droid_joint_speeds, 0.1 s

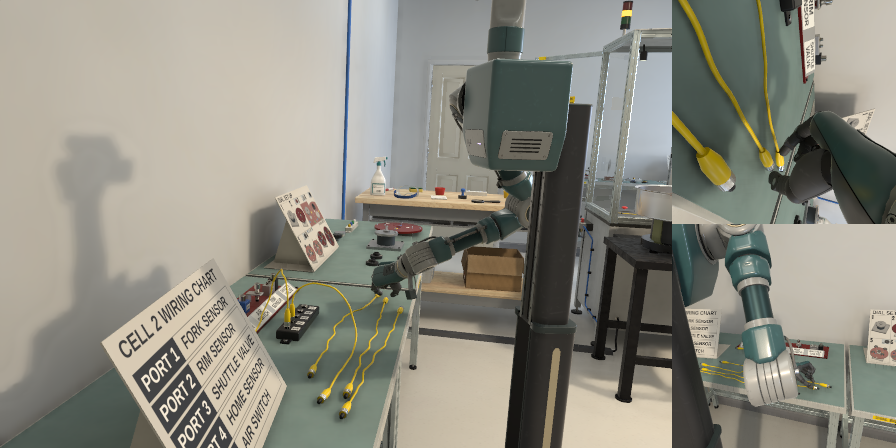R joints -38 12 -1 106 -53 -55 36, 226 -368 32, -18 -68 -71, 97 -25 0, 12, tips 15 28 124, 15 67 125, 6 44 74, -10 41 66, -21 39 60. Torso joints 916. Base. Camera 459 1193 535, -5 -98 -18, -100 4 3

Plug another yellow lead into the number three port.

[0.04, -0.01, 0.00, -0.09, -0.03, 0.04, 0.05, 0.87, 0.000, 0.000, 0.000, 0.000, 0.000, 0.000, 0.000, 0.000, 0.000, 0.000, 0.000, 0.000, 0.000, 0.000, 0.000, 0.000, 0.000, 0.000, 0.00]
